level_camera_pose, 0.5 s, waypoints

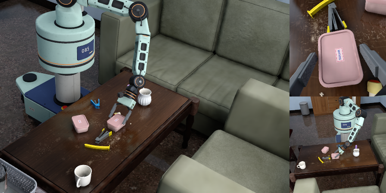R -35 1225 1510, -40 67 -62, -83 0 55, 80. Camera 1696, 5 58 82, 100 -9 0
R491806627460567438417500555080

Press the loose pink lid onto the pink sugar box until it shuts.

R492797628459567438417500555080
